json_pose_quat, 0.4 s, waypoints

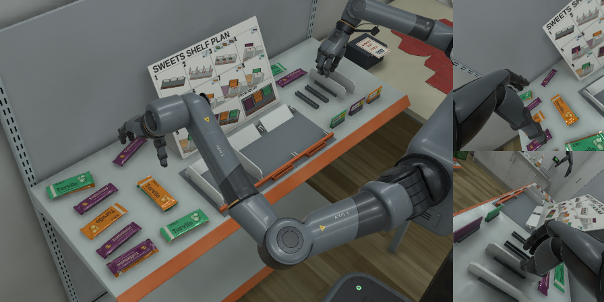R 552 -330 85, 0 6 -100, 14 99 6, 21, tips 17 28 123, 25 65 125, 6 65 125, -13 40 67. L 636 433 255, 1 0 -100, -98 18 -1, 96, tips 17 13 122, 29 -106 123, 6 -107 125, -18 -107 121. Base. Camera -45 1028 1194, 41 -55 -73, -78 -63 3
{"right": {"position": [0.552, -0.330, 0.085], "rotation": [0.000, 0.069, 0.997, 0.032], "gripper": 0.021, "thumb": [0.017, 0.028, 0.123], "index": [0.025, 0.065, 0.125], "middle": [0.006, 0.065, 0.125], "ring": [-0.013, 0.040, 0.067]}, "left": {"position": [0.636, 0.433, 0.255], "rotation": [0.003, -0.642, 0.767, -0.002], "gripper": 0.096, "thumb": [0.017, 0.013, 0.122], "index": [0.029, -0.106, 0.123], "middle": [0.006, -0.107, 0.125], "ring": [-0.018, -0.107, 0.121]}, "base": [0.000, 0.000, 0.000]}

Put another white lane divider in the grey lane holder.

{"right": {"position": [0.549, -0.333, 0.045], "rotation": [0.000, 0.068, 0.997, 0.029], "thumb": [0.017, 0.027, 0.123]}, "left": {"position": [0.635, 0.433, 0.255]}}
